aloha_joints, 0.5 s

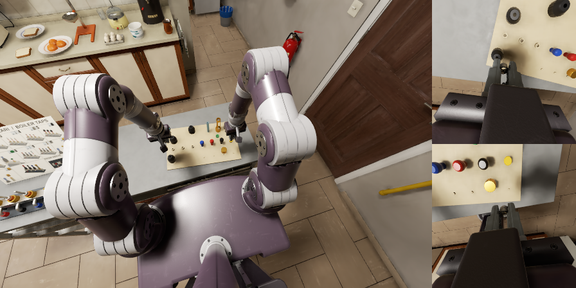R joints 5 22 41 102 0 15 -4, 381 -215 994, 0 0 -100, 0 -100 0, 15. L joints -11 23 34 102 -10 10 20, 439 121 1023, 19 0 -98, -1 -100 0, 15. Torso joints 858. Base. Camera 4 -18 1714, 45 -13 -89, -27 -96 0
[-0.195, 0.405, 0.592, 1.785, -0.179, 0.177, 0.357, 0.16, 0.081, 0.377, 0.718, 1.785, -0.006, 0.254, -0.075, 0.16, 0.858, 0.000, 0.000, 0.000]

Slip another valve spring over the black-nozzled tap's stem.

[-0.081, 0.245, 0.686, 1.981, -0.244, 0.053, 0.313, 0.13, 0.021, 0.280, 0.682, 1.848, 0.003, 0.328, -0.024, 0.13, 0.858, 0.000, 0.000, 0.000]
